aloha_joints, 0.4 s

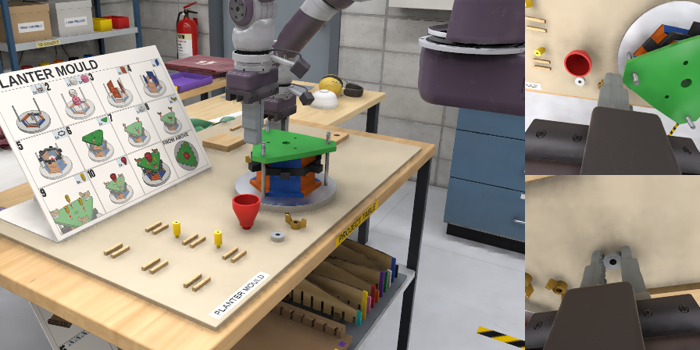R joints 2 84 18 35 0 43 -3, 579 -208 24, 0 0 -100, 1 -100 0, 23. L joints -10 41 21 100 0 17 10, 433 123 160, 1 0 -100, -2 -100 0, 0. Torso joints 908. Base. Camera -88 901 467, 50 -78 -38, -84 -54 0
[-0.177, 0.722, 0.370, 1.750, -0.006, 0.292, 0.167, 0.00, 0.039, 1.461, 0.316, 0.612, 0.007, 0.750, -0.052, 0.24, 0.908, 0.000, 0.000, 0.000]

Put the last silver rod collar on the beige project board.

[-0.177, 0.723, 0.370, 1.749, -0.006, 0.293, 0.167, 0.00, 0.039, 1.479, 0.305, 0.599, 0.007, 0.758, -0.051, 0.46, 0.908, 0.000, 0.000, 0.000]
